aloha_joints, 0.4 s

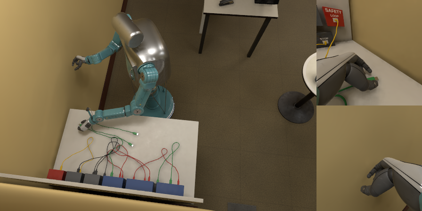R joints 20 13 -33 120 -37 -95 120, 520 -204 191, 81 14 -57, 17 -98 0, 17, tips 15 25 125, 15 70 125, 6 43 74. L joints 28 14 -19 73 5 -38 77, 642 205 28, 46 -54 -71, -76 -65 0, 17, tips 15 -24 125, 16 -68 126, 6 -43 75. Torso joints 381. Base. Camera 234 989 1781, -11 -37 -92, -92 39 -4
[0.495, 0.244, -0.336, 1.269, 0.086, -0.659, 1.351, 0.18, 0.015, -0.024, 0.125, 0.016, -0.068, 0.126, 0.006, -0.043, 0.075, 0.357, 0.221, -0.575, 2.097, -0.640, -1.664, 2.101, 0.18, 0.015, 0.025, 0.125, 0.015, 0.070, 0.125, 0.006, 0.043, 0.074, 0.381, 0.000, 0.000, 0.000]

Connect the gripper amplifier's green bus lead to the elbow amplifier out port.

[0.482, 0.242, -0.332, 1.214, 0.084, -0.593, 1.346, 0.18, 0.015, -0.024, 0.125, 0.015, -0.069, 0.126, 0.006, -0.043, 0.075, 0.358, 0.220, -0.575, 2.095, -0.640, -1.663, 2.101, 0.17, 0.015, 0.025, 0.124, 0.015, 0.070, 0.125, 0.006, 0.043, 0.074, 0.381, 0.000, 0.000, 0.000]
